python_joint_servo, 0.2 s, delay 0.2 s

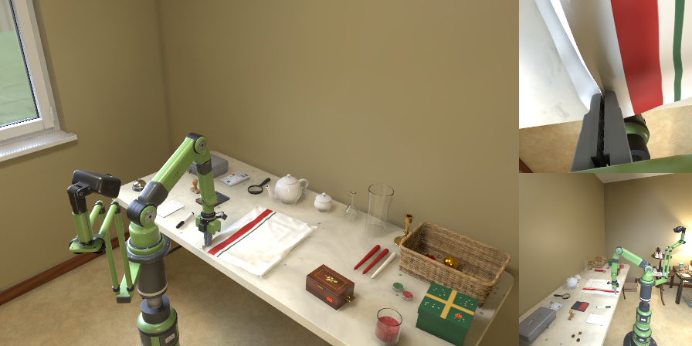R joints -51 55 120 -3 12 -2, 197 246 7, -6 -7 -100, 77 -64 0, 2. Camera 363 -1301 1153, 3 89 -45, 100 -4 0
arm.servo_j([-0.896, 0.956, 2.100, -0.051, 0.201, -0.032])
arm.gripper.move(0.002)

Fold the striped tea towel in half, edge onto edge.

arm.servo_j([-0.876, 0.929, 2.099, -0.031, 0.212, -0.077])
